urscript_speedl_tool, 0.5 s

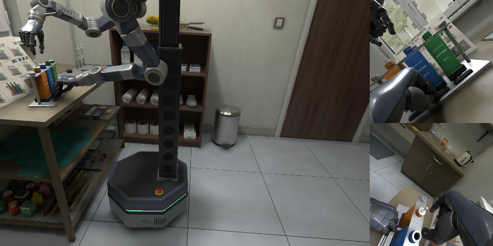R -670 204 1081, 0 100 -6, -1 -6 -100, 24, tips 15 20 125, 15 74 125, 6 44 74, -10 40 66, -21 39 59. L -617 409 1102, -58 82 0, 82 58 1, 0, tips 12 -48 121, 21 -48 125, 4 -53 127, -12 -47 121, -28 -49 110. Base. Camera 1199, 2 45 89, 100 -5 0

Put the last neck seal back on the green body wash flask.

speedl(in_tool([0.008, -0.239, 0.038, 0.02, -0.02, 0.32]), a=5) # right
rq_move(192) # right
set_thumb([0.000, 0.000, 0.000]) # right
set_index([0.000, 0.000, 0.000]) # right
set_middle([0.000, 0.000, 0.000]) # right
set_ring([0.000, 0.000, 0.000]) # right
set_little([0.000, 0.000, 0.000]) # right
speedl(in_tool([0.001, 0.000, 0.000, 0.00, 0.00, 0.00]), a=5) # left
rq_move(255) # left
set_thumb([0.000, 0.000, 0.000]) # left
set_index([0.000, 0.000, 0.000]) # left
set_middle([0.000, 0.000, 0.000]) # left
set_ring([0.000, 0.000, 0.000]) # left
set_little([0.000, 0.000, 0.000]) # left
set_base([0.000, 0.000, 0.000])
